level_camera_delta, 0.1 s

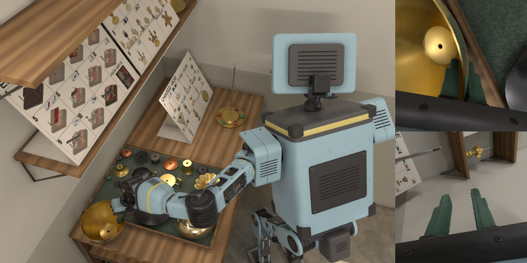R 355 933 1246, -87 -34 37, 31 -94 -13, 29. L -327 1217 623, -36 91 -19, 81 41 42, 8. Base. Camera 1274, -1 74 67, 100 1 0

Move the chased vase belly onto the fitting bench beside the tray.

R500500500 L500501500500500501492 B500500500
